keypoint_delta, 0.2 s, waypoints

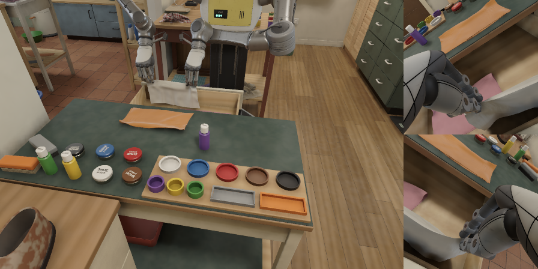R -234 554 1085, 8 100 -1, -17 0 -99, 0, tips 16 37 135, 25 52 135, 7 52 136, -11 51 131. L -53 552 1053, -8 100 1, 17 0 99, 0, tips 17 -43 136, 26 -54 136, 7 -51 134, -12 -51 132. Base. Camera 1376, 0 63 78, 100 0 0

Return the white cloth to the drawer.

R497510481500500500500500500t502515495i499493497m499495498r500500500 L497510482500500500500500500t502482494i497509496m500500500r500499500 B500500500
